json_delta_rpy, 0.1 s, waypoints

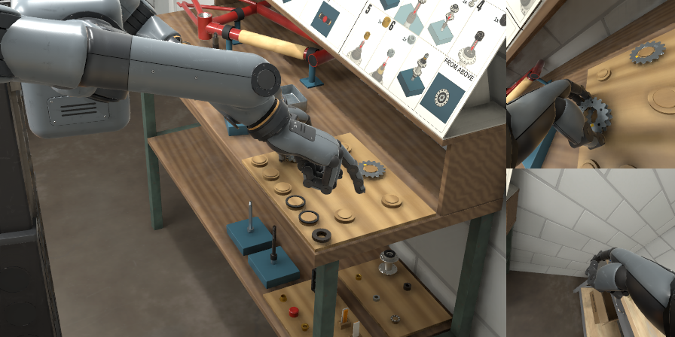R 378 -388 363, 9 -3 -100, 94 -34 9, 0, tips 35 77 95, 30 110 121, 6 40 65, -13 38 60. L 521 240 29, -1 -1 -100, -80 -60 1, 61, tips 16 -7 124, 27 -87 125, 6 -82 124, -14 -43 57. Base. Camera 53 -1368 1094, 19 81 -56, 97 -22 0

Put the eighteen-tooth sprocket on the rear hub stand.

{"right": {"position": {"x": 0.1, "y": 0.3, "z": 0.1}, "thumb": {"thumb_x": 0.0, "thumb_y": -0.1, "thumb_z": 0.0}, "index": {"index_x": -0.2, "index_y": -0.5, "index_z": -0.2}, "middle": {"middle_x": 0.0, "middle_y": 0.0, "middle_z": -0.1}, "ring": {"ring_x": 0.2, "ring_y": 0.0, "ring_z": -0.1}}, "left": {"position": {"x": 1.8, "y": -0.1, "z": 1.6}, "grip": 0.49, "thumb": {"thumb_x": 2.0, "thumb_y": -11.0, "thumb_z": 0.0}, "index": {"index_x": -1.0, "index_y": 9.0, "index_z": 0.0}, "middle": {"middle_x": 0.0, "middle_y": 1.9, "middle_z": -0.1}, "ring": {"ring_x": 0.1, "ring_y": -0.1, "ring_z": 0.0}}}
